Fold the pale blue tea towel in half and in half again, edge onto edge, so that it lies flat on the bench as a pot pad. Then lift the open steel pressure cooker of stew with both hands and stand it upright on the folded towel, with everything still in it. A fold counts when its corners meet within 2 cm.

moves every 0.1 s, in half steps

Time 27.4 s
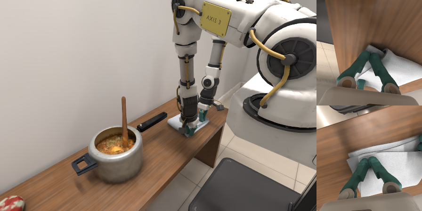C529 R559618422489599488434484427000e579490431 L540619399514598515426500567001e527493373

R512500507
hold
R506500502
hold
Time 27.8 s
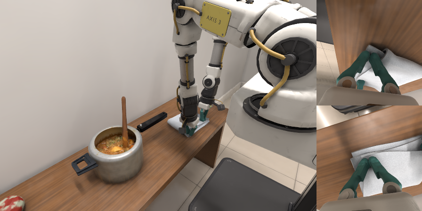C529 R560618423489599488434484427000e580490432 L540619399514598515426500567001e527493373

R503500500
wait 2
R502500501
R502502504
R504502508
R504500511
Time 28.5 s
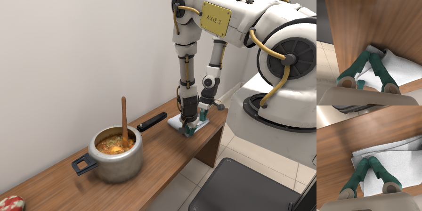C529 R560618423489599488434484427000e580490432 L540619399514598515426500567001e527493373

R504500511
R502500510
hold
R500500503
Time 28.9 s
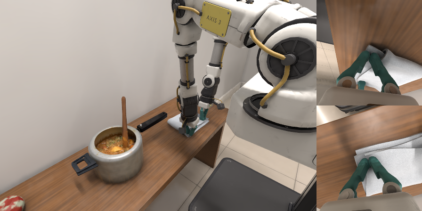C529 R561618425490599488434484427000e581490433 L540619399514598515426500567001e527493373

hold
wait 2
R500490500
R498478499
R484472484496500505500
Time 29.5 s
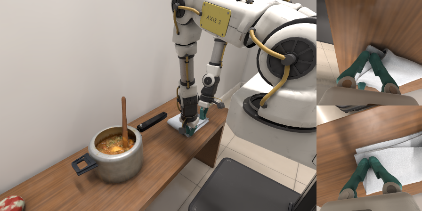C529 R561616425490599488434484427000e582488433 L540619399514598515426500567001e527493373

R468476470491500508500
R451486453488500511500
R442498448487500512500
R454514456488500511500
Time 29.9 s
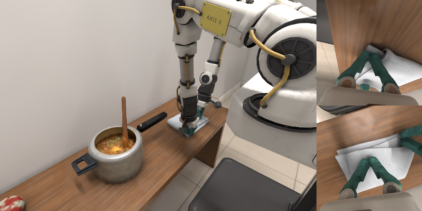C529 R552613418483597482435475428000e582488433 L540619399514598515426500567001e527493373

R475526474
R500524494497500503500
R512514507
R520504517
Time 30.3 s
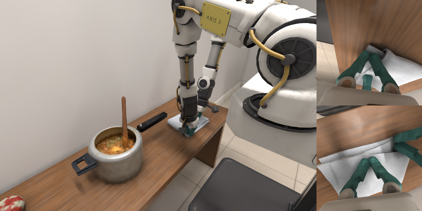C529 R550618415481596478436471429000e582493436 L540619399514598515426500567001e527493373

R525502521
R529502524
R529502524
R529500524
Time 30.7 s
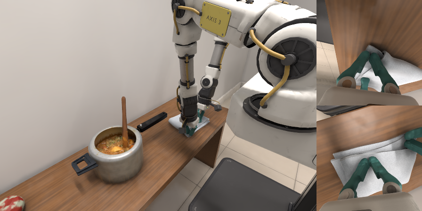C529 R554618420480596478436471429000e587494439 L540619399514598515426500567001e527493373

R529498524
R528492523
R523484519
R515476510
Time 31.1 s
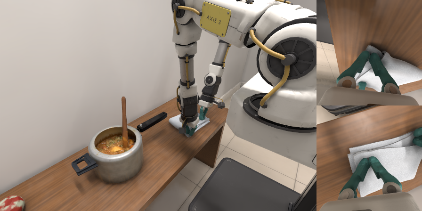C529 R559616424480596478436471429000e593492442 L540619399514598515426500567001e527493373

R508474506
hold
R502492501
R501498498
hold
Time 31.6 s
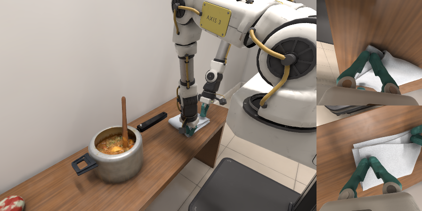C529 R560613425480596478436471429000e594489442 L540619399514598515426500567001e527493373

hold
hold
hold
R498498499
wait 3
R501492498 L501488498
R500482497500500500510 L498472496502500501506
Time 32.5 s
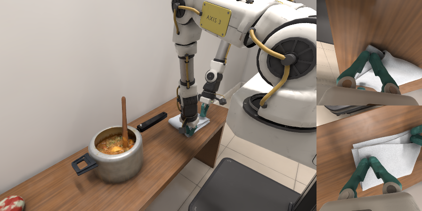C529 R560613425481596478436471429000e594488441 L540619399514598515426500567001e527492372

R494470495501496498507 L490450487502498504500
R488464493505490497512 L476436472501498508511
R479464488509482495500 L457432451500498513500
R473468482512474495511 L443436434500496518509
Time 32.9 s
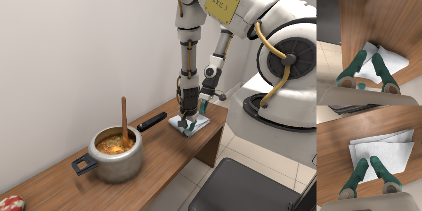C529 R558606424484597480440474424004e591482436 L536608394509598516425496566012e529480368

R467470480514470493500 L434438423499496523500
R466470479516470493525 L432440422501496524508
R463470479516470493500 L428442421501494524500
R463470479516470493509 L426446420499494526506
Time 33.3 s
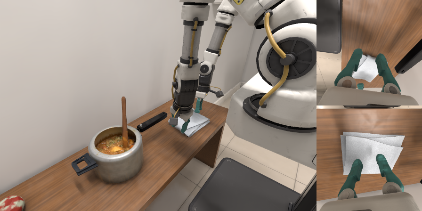C529 R551601420491599488456485411029e582476424 L523596379493598517425484564029e535468360

R464470480516470490500 L423454417501492527500
R466470479515470492506 L420464417502492528505e513480482
R463472479514470493500 L415470415504490529500e499490486
R460476477512470495500 L413472417503490531505e489498491
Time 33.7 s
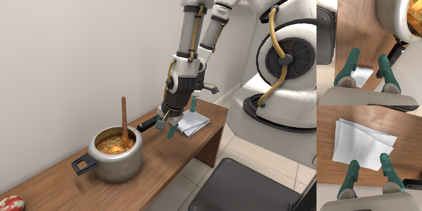C529 R544595416498600497475496403044e577472411 L507588363475595518425469559040e537462355

R454480474508468496500 L413474417503490531500e481504492
R450484469503466500504 L413474417504490529505e472508490
R450486469500466500500 L415474415504492529500e466512487
R448486469500466500500 L415474415506492531500e457518482
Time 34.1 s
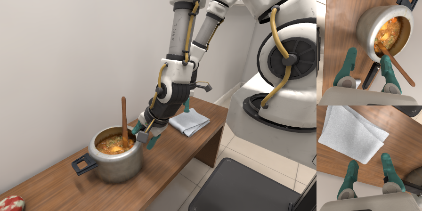C529 R534592410500600500497500400048e574472406 L490583347456588519429453553050e532463352

R448486469500466500500 L413484417510492529500e443530478
R446486468499464502505 L410492417514492527500
R446484468499464502500 L409498418517492527500
R448486469502466501500 L409500421519494527500
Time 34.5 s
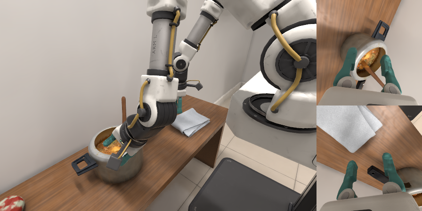C529 R523589404501600500522500402053e571475405 L472581331440577523437437545050e520470347

R448488469502466501500 L411504425521496525500
R448490469499466502500 L414510431522498526500
R448494469499466502500 L424520447524500528500
R449498470500466500500 L434528460525506526500
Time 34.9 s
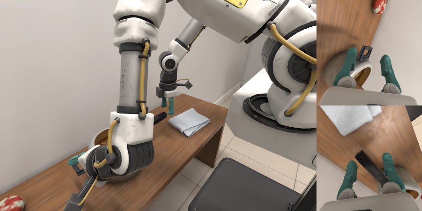C529 R513587398500600500544500410053e568479403 L455584318428561532448421533050e506483337

R448500469500466500500 L452528476523514522500
R449502468499466502500 L472520490521522518500
R449502468500466503500 L490510502520530514500
R451502472500468503500 L499504510517534511500
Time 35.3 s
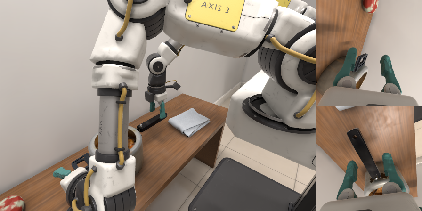C529 R502588392501600500564500423053e563487401 L448588315427546550462411527050e499496327

R460500477499474502500 L504502511514536512500
R473500485500482500500 L504502511514536512500
R486500491502490501500 L505502509515538510500
L507502511515538510500
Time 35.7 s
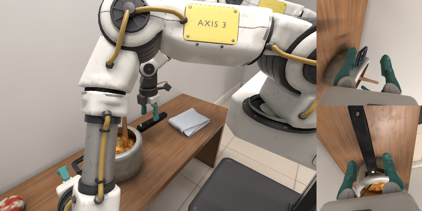C529 R496588388501600500574500433053e560493399 L448589317439535571476406525050e496505321

R502498501499500502500 L507500511512536510500
L507500511512536510500
L505500509514536509500
L505502509514534509500
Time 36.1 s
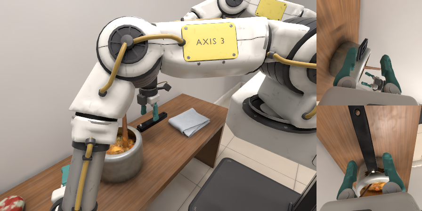C529 R496588388500600500574500433053e560493399 L449590320457525587488403522050e496514316

L505500507512526507500
R503498500 L506498505508520506500e503526474
L504498501505510504500
hold
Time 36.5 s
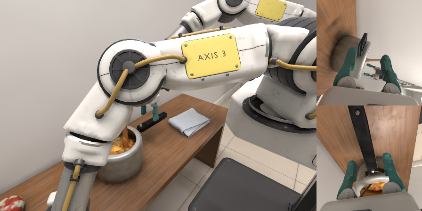C529 R496588388500600500574500433053e560493399 L449590321470518594495402517050e497520312

hold
hold
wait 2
L503496503
hold
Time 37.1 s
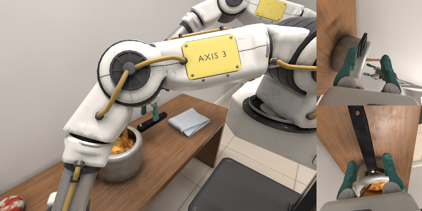C529 R496588388500600500574500433053e560493399 L450590321470518594494402517050e497520312

hold
hold
R503504500 L499502507
R503514500 L496508517
R501526498 L491516532
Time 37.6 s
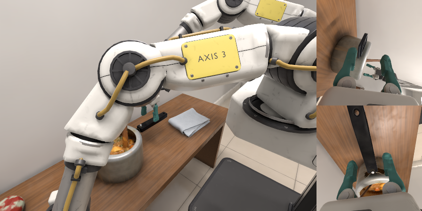C529 R496589388500600500574500433053e560493399 L449591322470518594494402517050e497520312

R501536498 L488520542
R501540498 L486522548
R503540500 L487522547
R503532500 L490518536
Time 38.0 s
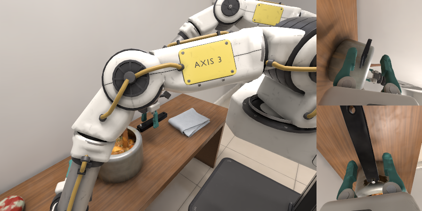C529 R496598388501600500574499433053e558499398 L446596331470518594494402517050e497524315

R501522498 L492512525
R501510498 L497504513
hold
hold
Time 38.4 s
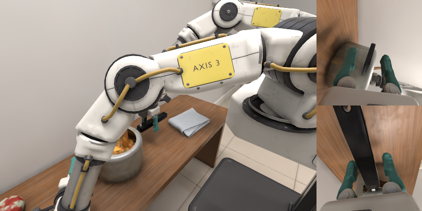C529 R496601387500600500574500433053e558502398 L445598335470518594494402517050e497525317

R502498501500500500460 L501498498500500500460
R502498501500500500460 L501498498500500500460
R503498500500500500460 L503498500500500500460
hold
